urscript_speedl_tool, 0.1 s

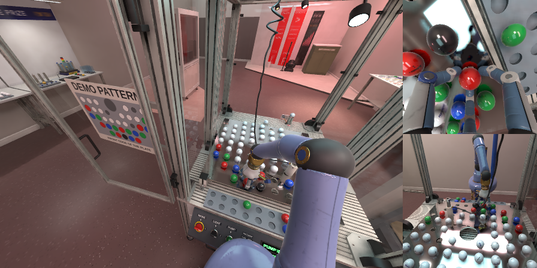R 265 703 430, 0 100 1, -99 0 -17, 38, tips 0 -27 146, 23 13 146, -24 14 146. Base. Head 20 39. Camera 778, 0 63 78, 100 0 0

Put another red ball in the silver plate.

speedl(in_tool([0.000, 0.000, 0.000, 0.00, 0.00, 0.00]), a=5)
rq_move(213)
set_thumb([0.000, -0.030, 0.010])
set_index([0.040, 0.020, 0.020])
set_middle([-0.030, 0.020, 0.019])
set_base([0.000, 0.000, 0.00])
set_head([0.00, 0.00])
